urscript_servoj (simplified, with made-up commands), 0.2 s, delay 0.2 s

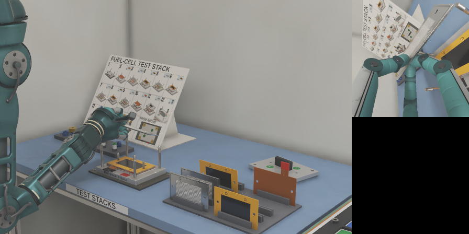R joints -21 -14 130 69 -12 125, 464 217 149, 73 60 -32, -34 -8 -94, 0, tips 0 -10 152, 6 3 151, -5 3 151. Torso joints 635. Base. Camera -216 -1256 641, 49 83 -27, 86 -51 0
servoj([-0.3638, -0.2378, 2.2605, 1.2095, -0.2135, 2.1764])
rq_move(255)
set_thumb([0.000, -0.010, 0.152])
set_index([0.006, 0.003, 0.151])
set_middle([-0.005, 0.003, 0.151])
set_torso([0.635])
set_base([0.000, 0.000, 0.0000])

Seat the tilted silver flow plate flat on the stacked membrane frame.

servoj([-0.7048, -0.2705, 2.1965, 1.1726, 0.2934, 1.8664])
rq_move(206)
set_thumb([0.000, 0.015, 0.135])
set_index([-0.023, -0.013, 0.125])
set_middle([0.023, -0.013, 0.126])
set_base([0.000, 0.000, 0.0001])
